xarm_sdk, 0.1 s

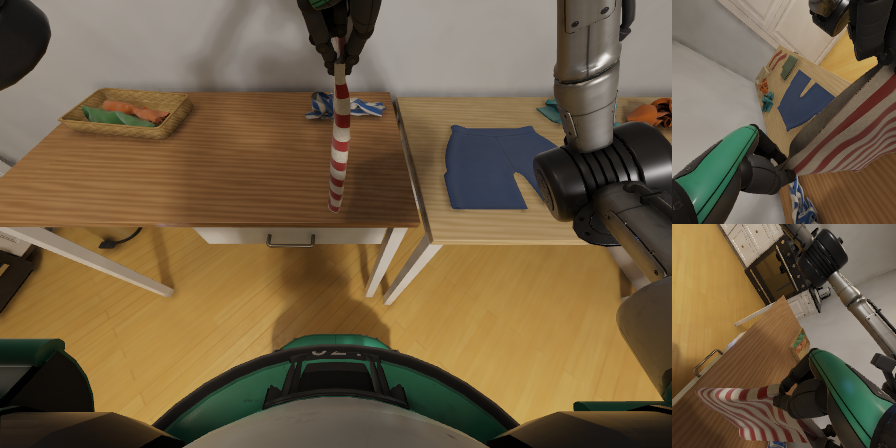R 434 -5 1178, 39 0 -92, 1 100 0, 0, tips 15 38 126, 16 52 126, 7 45 63, -10 43 56, -22 42 51. L 621 -3 1181, 28 0 -96, 0 100 0, 0, tips 17 -38 126, 17 -54 126, 6 -45 63, -10 -43 56, -22 -42 51. Base. Head 0 52. Camera 117 -3 1307, 53 0 -85, 0 -100 0
right.set_servo_cartesian([434.2, -5.4, 1178.0, 179.8, 23.0, 179.6])
right.set_gripper_position(0)
right.move_thumb(14.8, 37.8, 125.6)
right.move_index(16.4, 52.3, 125.8)
right.move_middle(6.5, 45.0, 62.7)
right.move_ring(-9.9, 42.7, 55.9)
right.move_little(-21.7, 41.7, 50.8)
left.set_servo_cartesian([620.8, -3.4, 1181.0, 179.8, 16.4, -180.0])
left.set_gripper_position(0)
left.move_thumb(16.5, -38.1, 125.6)
left.move_index(16.6, -53.7, 126.3)
left.move_middle(6.1, -44.7, 62.9)
left.move_ring(-10.2, -43.2, 55.9)
left.move_little(-21.9, -41.7, 50.9)
base.move(0.0, 0.0, 0.0)
head.move(-0.1, 51.9)

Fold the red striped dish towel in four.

right.set_servo_cartesian([433.7, -2.7, 1178.3, 180.0, 23.0, 179.7])
right.set_gripper_position(1)
right.move_thumb(16.8, 60.5, 116.8)
right.move_index(20.2, 32.0, 117.6)
right.move_middle(6.6, 45.0, 62.6)
right.move_ring(-10.1, 43.0, 55.8)
right.move_little(-21.1, 41.5, 50.9)
left.set_servo_cartesian([620.5, -0.6, 1181.2, 180.0, 16.4, -179.9])
left.move_thumb(16.6, -60.6, 117.0)
left.move_index(20.2, -31.7, 117.2)
left.move_middle(6.1, -44.5, 63.1)
left.move_ring(-10.7, -43.7, 55.4)
left.move_little(-21.4, -41.5, 51.1)
base.move(-0.9, -7.9, -0.1)
head.move(0.0, 51.9)
